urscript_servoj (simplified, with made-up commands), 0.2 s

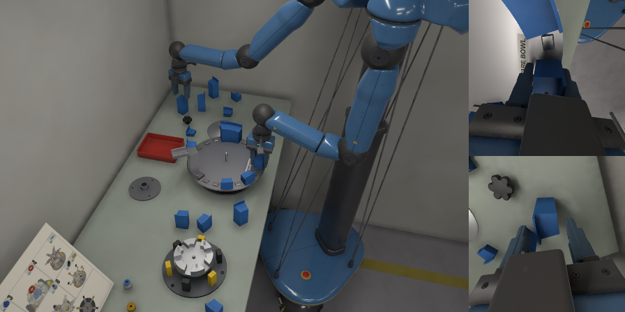R joints 37 30 60 0 -91 -78, 501 -538 103, 0 0 -100, 65 -76 0, 56. L joints -43 -6 110 0 -104 -81, 313 0 108, 0 1 -100, -83 56 0, 39. Torso joints 842. Base. Camera 752 1022 1159, -23 -70 -68, -95 30 2
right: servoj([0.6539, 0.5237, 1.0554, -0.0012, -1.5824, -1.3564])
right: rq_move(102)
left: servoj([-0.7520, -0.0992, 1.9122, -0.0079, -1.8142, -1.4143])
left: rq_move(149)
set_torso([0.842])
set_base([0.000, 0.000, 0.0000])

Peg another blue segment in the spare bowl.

right: servoj([0.6539, 0.5448, 0.9080, -0.0012, -1.4537, -1.3562])
left: servoj([-0.7496, -0.1038, 1.8940, -0.0081, -1.7907, -1.4162])
left: rq_move(176)
set_base([0.000, 0.000, 0.0005])
